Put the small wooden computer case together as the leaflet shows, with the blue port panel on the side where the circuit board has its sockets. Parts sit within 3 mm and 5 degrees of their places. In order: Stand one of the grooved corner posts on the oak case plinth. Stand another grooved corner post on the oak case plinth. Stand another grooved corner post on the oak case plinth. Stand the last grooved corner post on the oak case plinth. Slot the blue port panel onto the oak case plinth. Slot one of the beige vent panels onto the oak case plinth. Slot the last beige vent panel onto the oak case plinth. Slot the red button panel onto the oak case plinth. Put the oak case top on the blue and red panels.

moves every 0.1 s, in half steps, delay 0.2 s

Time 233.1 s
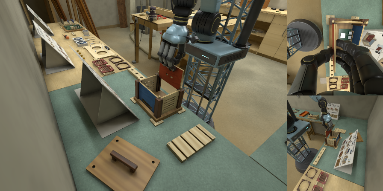C538 R535582415493600495416491447000t500486676i530508678m500509678r470511678e583435493

R500508500
hold
hold
hold
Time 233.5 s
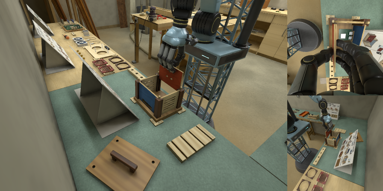C538 R535584415493600495416491447000t500486676i530508678m500509678r470511678e581436492

R500504500
R500508500
R500512500
R500514500
R501518502500502500500
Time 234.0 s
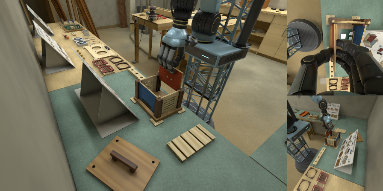C538 R535585415493600495416491447000t500486676i530508678m500509678r470511678e581436491

R500522503
R500524503
R498524501
R500524500
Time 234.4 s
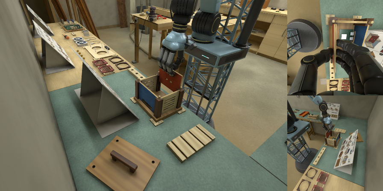C538 R535589416493600495415491448000t500486676i530508678m500509678r470511678e579437489

R500524500
R501524502
R500524500
R500524500
